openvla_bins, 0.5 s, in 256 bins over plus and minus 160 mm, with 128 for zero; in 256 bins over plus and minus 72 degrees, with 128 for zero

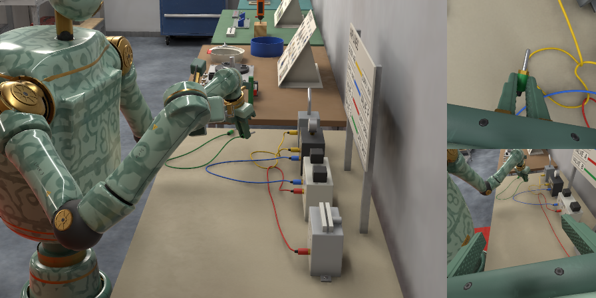R -45 -67 1406, 10 3 99, 99 -11 -9, 110. L 69 -50 2207, 27 76 59, 69 27 -67, 14. Base. Camera 851, 0 -93 -37

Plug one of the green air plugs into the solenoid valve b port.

128 128 128 128 128 128 255 136 162 41 128 151 138 0 128 128 128
